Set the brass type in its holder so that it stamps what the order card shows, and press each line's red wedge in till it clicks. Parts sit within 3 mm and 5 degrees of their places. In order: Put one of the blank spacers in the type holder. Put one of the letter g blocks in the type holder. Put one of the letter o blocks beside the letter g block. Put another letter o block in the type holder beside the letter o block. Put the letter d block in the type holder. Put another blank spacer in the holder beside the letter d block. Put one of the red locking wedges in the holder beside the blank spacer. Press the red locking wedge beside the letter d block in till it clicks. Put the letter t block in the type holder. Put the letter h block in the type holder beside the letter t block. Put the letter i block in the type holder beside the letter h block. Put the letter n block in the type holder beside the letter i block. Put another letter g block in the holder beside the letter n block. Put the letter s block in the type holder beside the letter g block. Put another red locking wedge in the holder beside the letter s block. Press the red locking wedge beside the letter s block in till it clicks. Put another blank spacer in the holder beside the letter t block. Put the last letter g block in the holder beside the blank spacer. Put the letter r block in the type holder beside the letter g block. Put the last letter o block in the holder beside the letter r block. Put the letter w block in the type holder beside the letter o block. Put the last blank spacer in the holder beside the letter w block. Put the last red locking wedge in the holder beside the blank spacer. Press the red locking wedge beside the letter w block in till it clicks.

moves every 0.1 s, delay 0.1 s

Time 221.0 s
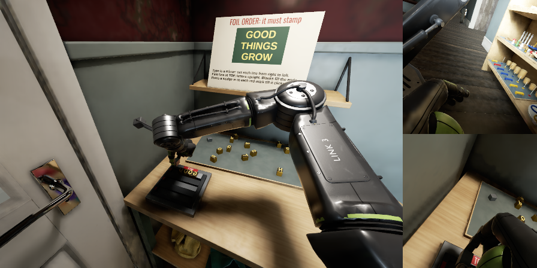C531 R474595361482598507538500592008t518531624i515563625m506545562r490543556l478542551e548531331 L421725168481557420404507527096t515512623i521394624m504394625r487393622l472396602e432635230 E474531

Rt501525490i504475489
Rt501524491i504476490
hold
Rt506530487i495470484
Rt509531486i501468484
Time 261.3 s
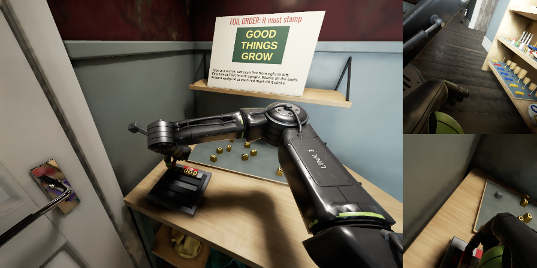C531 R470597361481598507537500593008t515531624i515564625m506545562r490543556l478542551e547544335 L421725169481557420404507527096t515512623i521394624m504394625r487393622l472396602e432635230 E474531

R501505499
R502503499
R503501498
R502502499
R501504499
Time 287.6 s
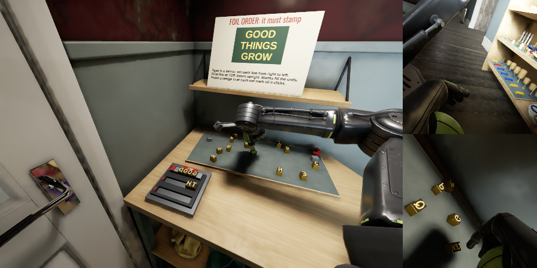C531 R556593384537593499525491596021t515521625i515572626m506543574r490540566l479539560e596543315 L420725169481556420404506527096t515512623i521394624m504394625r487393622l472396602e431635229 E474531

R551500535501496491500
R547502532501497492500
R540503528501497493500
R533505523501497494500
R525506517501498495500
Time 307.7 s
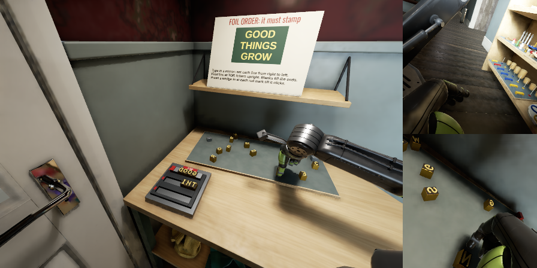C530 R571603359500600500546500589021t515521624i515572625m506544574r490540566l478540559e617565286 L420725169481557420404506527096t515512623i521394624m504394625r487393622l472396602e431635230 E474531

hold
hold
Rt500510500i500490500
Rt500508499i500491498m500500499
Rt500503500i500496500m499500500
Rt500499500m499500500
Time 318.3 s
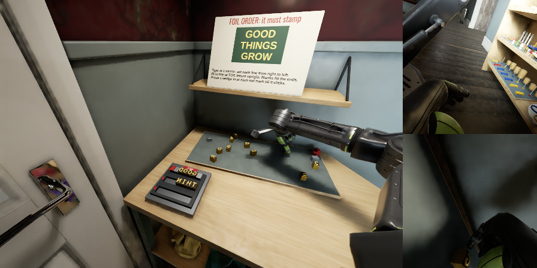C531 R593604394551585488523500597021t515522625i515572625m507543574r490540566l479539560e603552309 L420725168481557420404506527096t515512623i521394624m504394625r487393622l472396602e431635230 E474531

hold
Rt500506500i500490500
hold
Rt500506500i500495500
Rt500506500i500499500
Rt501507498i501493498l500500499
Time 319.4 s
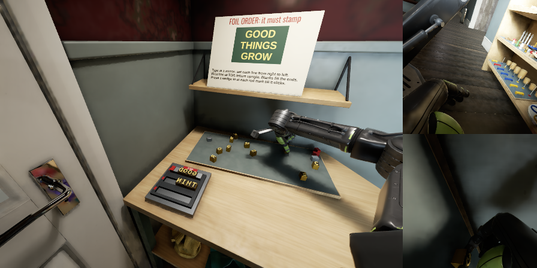C531 R593603394551585489523500597007t513530624i525561625m507543571r490540563l479539557e603551310 L420725169481557420404506527096t515512623i521394624m504394625r487393622l472396602e431635230 E474531

Rt510531487i492472485m500500497r500500497
Rt515531486i493469482m500500497r500500497l500500498
Rt517530488i500471485m500500497l500500498
R499494499t517524492i501479491m500500497r500501497l500500498
R498486499t514517495i500487496m500500497l500501498
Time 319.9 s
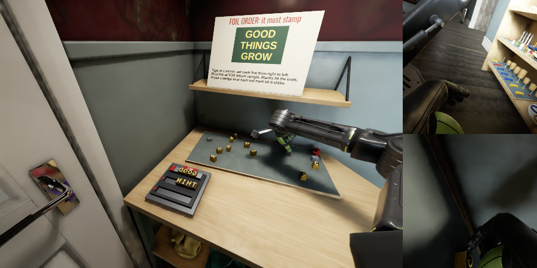C531 R593604393551585488523500597009t513528624i517560625m507543566r490540559l479540553e603552309 L420725168481557420404506527096t515512623i521394624m504394625r487393622l472396602e431635230 E474531

R493478496t505513496i500491497m500501498
R485474491t497510498i498493498r499501499
R475476487t494507498i500494498m500502499l500501499
R466481484t494509498i501491497r499502499
R460488481t497511497i502489497e493491506
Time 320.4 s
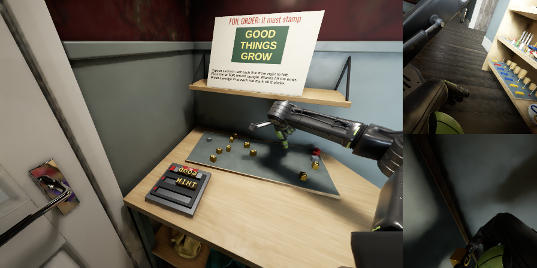C531 R586593389551586489522500597010t519528624i515563626m507545563r490542557l478542551e602549310 L420725169481557420404506527096t515512623i521394624m504394625r487393622l472396602e431635230 E474531

R458493478t499513497i502487496e491488507
R460500478499499500500t501515496i503485495
R463507481
R468512485i502485495
R474514488t500514496
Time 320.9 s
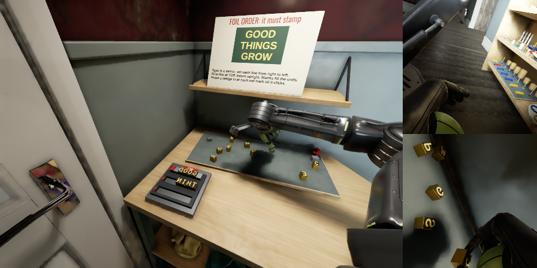C531 R565593379551585489521500598010t517529624i516562625m507545563r490543556l478542551e597545315 L420725169481557420404506527096t515512623i521394624m504394625r487393622l472396602e431635230 E474531

R481515491
R489514494
R495509497
hold
R499499499
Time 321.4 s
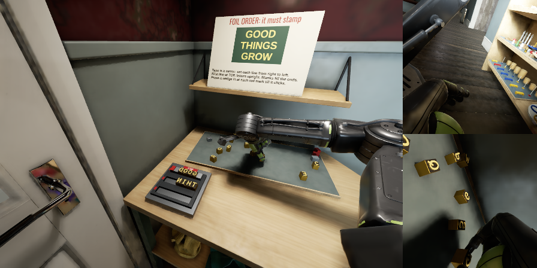C531 R559600376551585489521500598010t517529624i515562625m507545563r490543556l478542551e594546317 L420725169481557420404506527096t515512623i521394624m504394625r487393622l472396602e431635230 E474531

hold
hold
R499504500500495500500
R499508500500491500500
R500508499
R499505499501498500500
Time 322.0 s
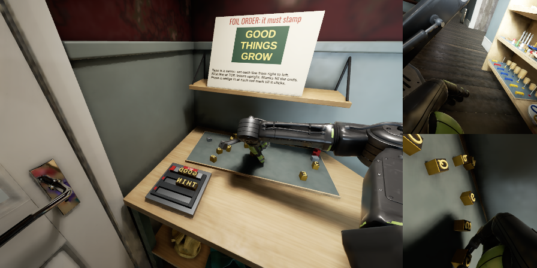C531 R559603376551585492514501599010t516529624i515562625m507545563r490543556l478542551e596548316 L420725169481557420404506527096t515512623i521394624m504394625r487393622l472396602e431635230 E474531

hold
hold
hold
Rt500507498i501492498
R499498500t500499500i500499500
R499497500t500498500i500502500
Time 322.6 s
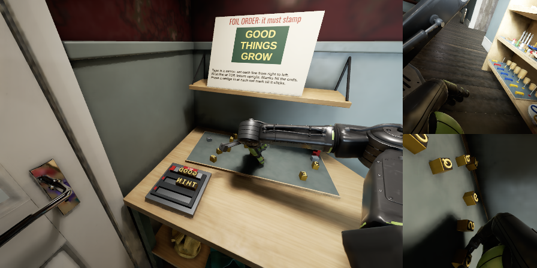C531 R558604376551585493513500599011t516528624i515563626m507545563r490543556l478542551e596548316 L420725169481557420404506527096t515512623i521394624m504394625r487393622l472396602e431635230 E474531

R499495500t500496500i500504500
R499489500t500493500i500509500m500500502r500499502l500499501
R500481500500500502500i500508500m500498506r500499504l501497503
R502475499501501509500t500497500i500505500m500499506l500499504e511496489
R504474499502503517500t499500500m500500506r500499506l500499503
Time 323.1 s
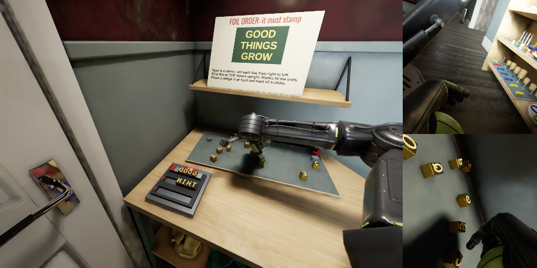C531 R559597376546588493514500599022t516521624i515572626m507544568r490542559l478540553e598547313 L420725169481557420404506527096t515512623i521394624m504394625r487393622l472396602e431635229 E474531

R504482499503504523500m499500506l501499505
R505493499504504525500r500499505
R505501499504503523500m500500502l501500504
R504506498504503519500m500500501l500500502
R501510498503502512500m500500501
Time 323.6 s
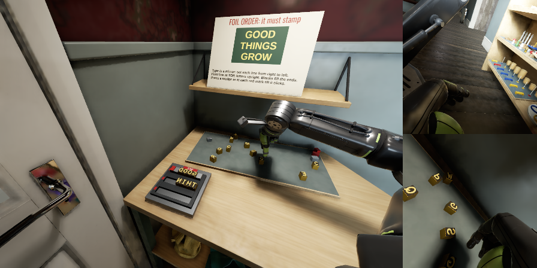C531 R560594376507600498520500598022t515521624i515572626m506544573r490540566l479539559e609554302 L420725169481556420404506527096t515512623i521394624m504394625r487393622l472396602e431635229 E474531

R500510499502501507500
R500506500
R499502500500501501500
hold
hold
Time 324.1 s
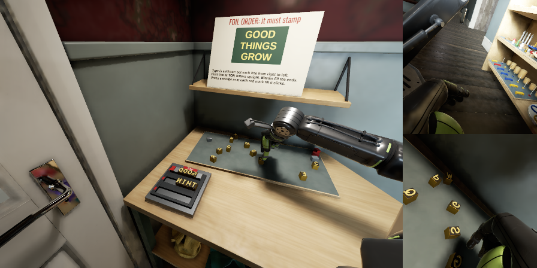C531 R560597376500600500522500598022t515521624i515572626m506544574r490540566l479539559e611556299 L420725169481557420404506527096t515512623i521394624m504394625r487393622l472396602e431635229 E474531

hold
hold
R500499500
R500500500
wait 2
R499499500
hold
R498503500500499500500
R497510499
R497514499
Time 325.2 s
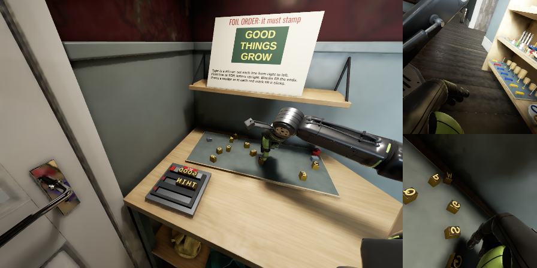C531 R560599376500600500521500598022t515521624i515572626m506544574r490540566l479539559e611557299 L420725169481557420404506527096t515512623i521394624m504394625r487393622l472396602e431635229 E474531

R498512499
R498508499
hold
hold
hold
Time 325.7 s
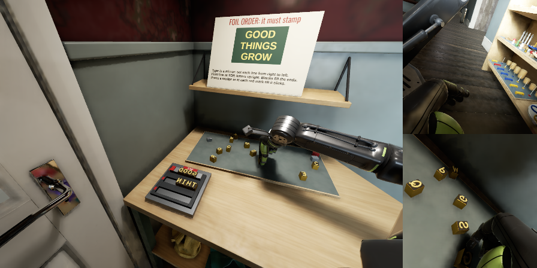C531 R559604375500600500521500598022t515521624i515572626m506544574r490540566l479539559e611557299 L420725169481557420404506527096t515512623i521394624m504394625r487393622l472396602e431635229 E474531

Rt500505500i500494500
hold
Rt500505500i500494500
Rt500505500i500494500
Rt500505500i500495500
Rt500505500
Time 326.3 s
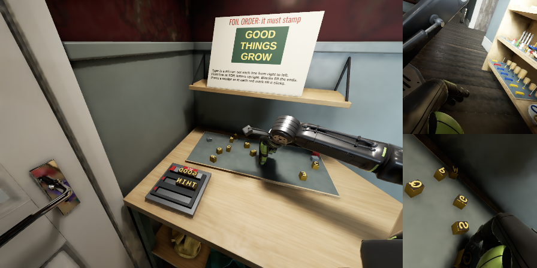C531 R559603375500600500521500598012t515528625i515565626m506544574r490540566l479539559e611557299 L420725169481557420404506527096t515512623i521394624m504394625r487393622l472396602e431635229 E474531

Rt501510497i502488496m500500499r500500499l500500499
Rt502520493i503479492m500500497r500500497l501500497
hold
Ri503482494m500500497r500500497l501501497
Ri503481494m500500497r500500497l501501497
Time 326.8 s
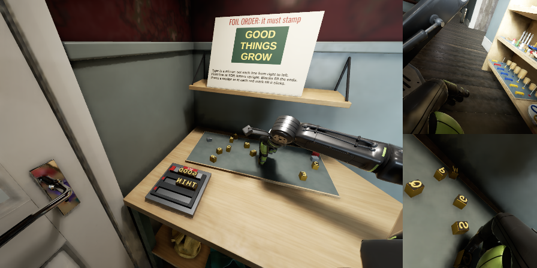C531 R559604375500600500521500598009t515529624i515563625m506544571r490540563l479539557e611557299 L420725169481557420404506527096t515512623i521394624m504394625r487393622l472396602e431635229 E474531

Rm500500497
Rm500500497r500500497l500500498
R499494500t501516495i503483494m500500497r500501497l500500498
R500486500t501514496i503485495m500500497l500500498
R494480498t501513496i503486495m500500497r500501498l500501498
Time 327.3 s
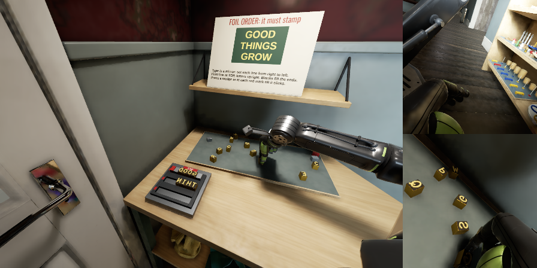C531 R559602375500600500521500598009t515530624i515563626m506544567r490541559l479540553e611557299 L420725169481557420404506527096t515512623i521394624m504394625r487393622l472396602e431635229 E474531

R484476494t501512497i502487496m500500497r500501498
R471477491500502500500
R460482488500503500500t501514496i501486495m500501498r500501499l500501499
R452489485500503500500t501515496r500501499e477478525
R448494483499503500500e472475527
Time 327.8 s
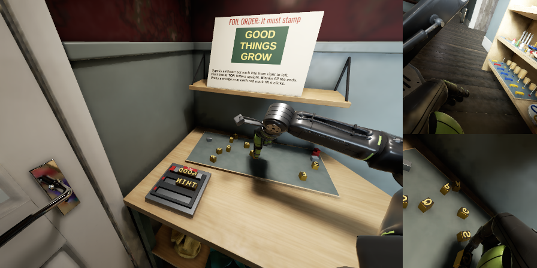C531 R546592371500600500524500597010t515529624i515563625m506545563r490542557l478541551e604550308 L420725169481557420404506527096t515512623i521394624m504394625r487393622l472396602e431635229 E474531

R448496483499503500500t501516495i502485495e467476528
R449497483500503500500t502517495i503483495e464478527
R449497483500503500500t502518494i503483494e459478526
R448497484500503500500t501518495
R447498484500503500500t501516495
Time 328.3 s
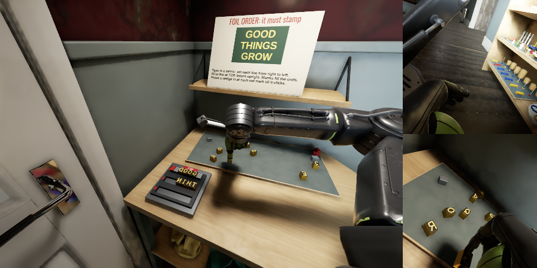C531 R518590362500600500529500596010t515529624i516563625m506545563r490543556l478542551e584538322 L420725169481557420404506527096t515512623i521394624m504394625r487393622l472396602e431635230 E474531

R447499482499503500500i502484495
R447500481499503500500e446487517
R449501481500503500500e446488512
R453502483500503500500e449492508
R459502486500502501500t501514496i502485495
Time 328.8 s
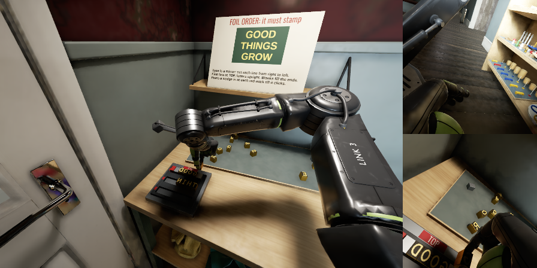C531 R491591353501600499535500594010t515529624i515563626m506545562r490543556l478542551e555531330 L421725168481556420404507527096t515512623i521394624m504394625r487393622l472396602e432635230 E474531

R465503489500502501500
R471504490i502486495
R478505492500501500500t501513496
R485506494t501514496
R492505496t502516496i503484495
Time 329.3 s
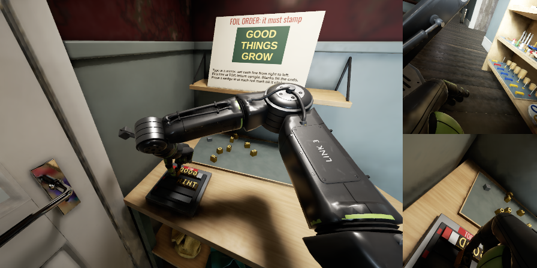C531 R475593348500600499538501592010t515529624i515563625m506545562r490543556l478542551e540532331 L421725169481557420404507527096t515512623i521394624m504394625r487393622l472396602e432635230 E474531

Rt502519494i503482494
Ri503481494
hold
Rt501518495i503482494
Rt501516495i503483494
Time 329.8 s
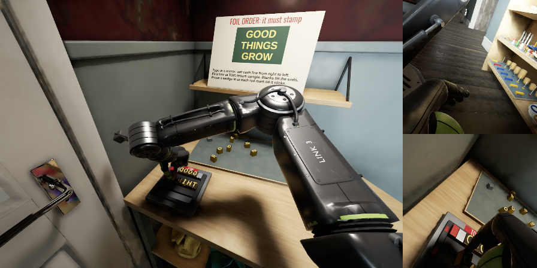C531 R473595347500600499538501592009t515530624i515563626m506545562r490543556l478542551e539533332 L421725169481557420404507527096t515512623i521394624m504394625r487393622l472396602e432635230 E474531

R500499500500501500500t501515496i503484495
R501498499t501513496i502486495
Ri502487496
Rt501512497
R501499500t501514496
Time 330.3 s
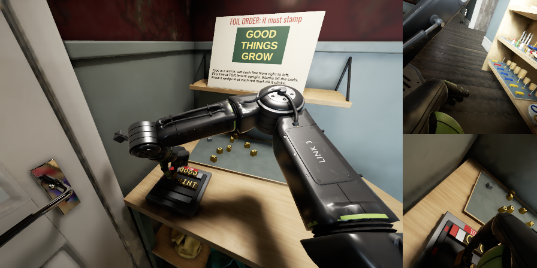C531 R473594347500600499539501592010t515529624i515563625m506545562r490543556l478542551e539533332 L421725169481557420404507527096t515512623i521394624m504394625r487393622l472396602e432635230 E474531

Ri502486496
R501500500
R501505499500501500500
R501511499500502500500
R501512499t501513497i501487496
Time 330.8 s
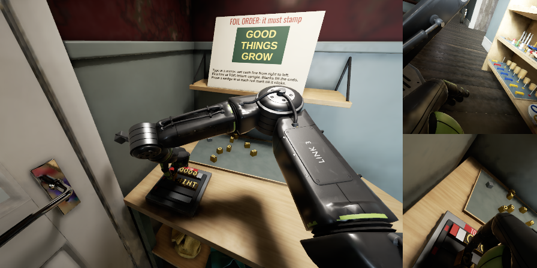C531 R473597347500600499540501592010t515529624i516563626m506545562r490543556l478542551e538534332 L421725169481557420404507527096t515512623i521394624m504394625r487393622l472396602e432635230 E474531

R501509500e498500500
R502507499t502512497i502488496e499500500
R503505499t501511497
R504503498i502489497
R503501498
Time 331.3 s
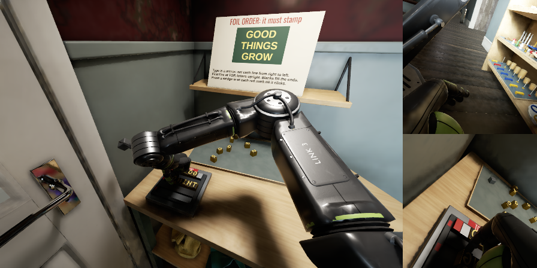C531 R474601347500600499540501591010t515529624i516563626m506545562r490543556l478542551e538535332 L421725168481557420404507527096t515512623i521394624m504394625r487393622l472396602e432635230 E474531

R502501499t501513496i501487496
Ri502487496
Rt501512497
R501500499
Rt501513497i502486496
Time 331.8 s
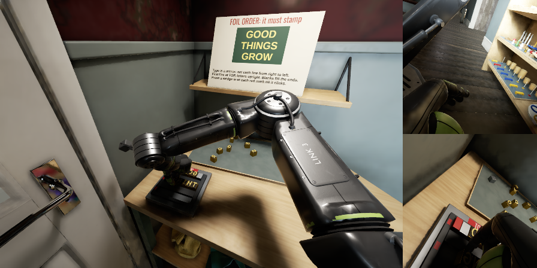C531 R475602347500600499540500591010t515529624i516563626m506545562r490543556l478542551e539536333 L421725169481557420404507527096t515512623i521394624m504394625r487393622l472396602e432635230 E474531

hold
Rt501510497i501490497
R500500500t500503499i500496499
R500499500t500499500i500501500
R501498500t500497500i500504500
R501496500t500495500i500505500
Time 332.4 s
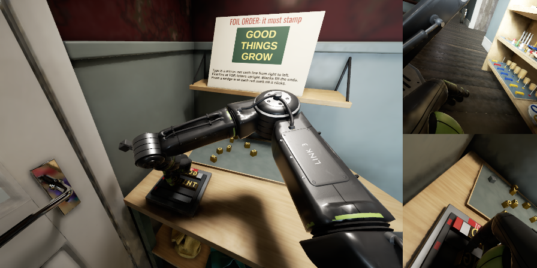C531 R475602347500600499540501591013t515527625i516565626m506545562r490543556l478542551e539536333 L421725169481557420404507527096t515512623i521394624m504394625r487393622l472396602e432635230 E474531

R502487500500501500500t500492500i500509500m500499505r500500503l500499504
R506479502501502501500t500495500i500506500m500498507r500499504l500499503
R520480510501505502500t500498500m500499508r500498507l501498506
R536485518501509502500m500500506r500499504l500500503
R550491524501512503500t500501500i499499500m500500505r499500504l500500503e546499497
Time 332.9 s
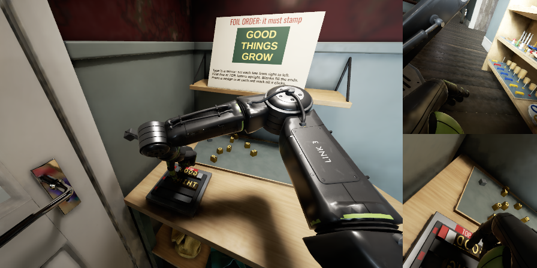C530 R483594351498600500547500588022t515521624i516572626m506543571r490541562l478540556e548533332 L421725169481557420404507527096t515512623i521394624m504394625r487393622l472396602e432635230 E474531

R558494527502514504500r500500502l500500502e552501494
R561497529503514504500r500499503e554506491
R560499531503514503500r500500502e550510489
R560500531503515503500r500500502l501500501e545512487
R560498531503515503500e543512485
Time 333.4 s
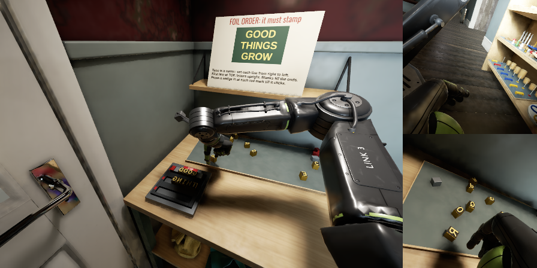C531 R514592367492599506569501573021t515522624i515572626m506543574r490541566l478540558e575537327 L420724168481556420404506527096t515512623i521394624m504394625r487393622l472396602e432635230 E474531

R560498530504515502500e539512484
R559499529504515502500l500499501e531511485
R554501527504514502500
R548503524503512502500
R540505519503510501500
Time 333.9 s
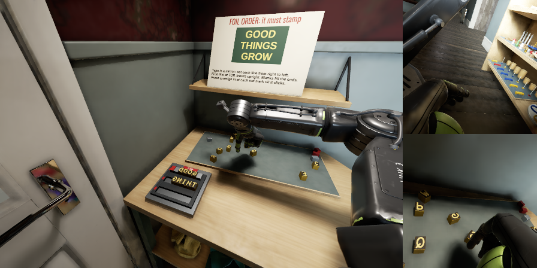C531 R545593383489598514585501553021t515522624i515572626m506543574r490541566l479539560e591543319 L420725168481556420404506527096t515512623i521394624m504394625r487393622l472396602e431635230 E474531

R532506516503508500500
R522508511502506500500
R512508506
R505504502501502500500
hold
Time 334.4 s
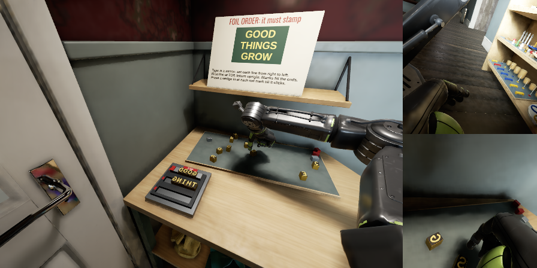C531 R556597388490598518589501545021t515522624i515572626m506543574r490541566l479539560e595547317 L420725169481557420404506527096t515512623i521394624m504394625r487393622l472396602e431635230 E474531

hold
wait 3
R498499499
R497499499
hold
hold
